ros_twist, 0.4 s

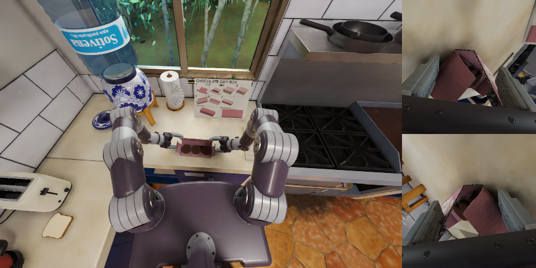R 457 -115 54, 37 68 -64, -52 -42 -74, 86. L 489 135 56, 22 -74 -64, 45 -50 74, 88. Base. Camera 15 -3 864, 55 -2 -83, -4 -100 0

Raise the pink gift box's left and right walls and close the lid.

right_twist: {linear: {x: -0.002, y: 0.021, z: 0.012}, angular: {x: 0.00, y: 0.02, z: -0.07}}
right_gripper: {position: 0.078}
left_twist: {linear: {x: -0.011, y: -0.027, z: 0.008}, angular: {x: 0.03, y: -0.07, z: -0.02}}
left_gripper: {position: 0.077}
cmd_vel: {linear: {x: 0.000, y: 0.000}, angular: {z: 0.000}}
